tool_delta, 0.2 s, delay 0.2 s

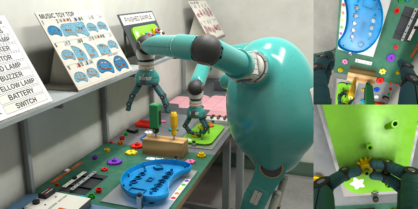R 168 650 1893, 0 100 0, 91 0 -41, 12, tips 0 -15 129, 12 15 131, -12 13 130. L -45 401 1496, -1 100 0, -98 -1 21, 126, tips 0 75 145, 12 -74 147, -12 -74 147. Base. Camera 677, -1 25 97, 100 3 0

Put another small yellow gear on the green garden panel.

R501499497500500500504t500498500i500502500m500502500 L466498506500500501476t500485500i500517501m500517501 B500500500
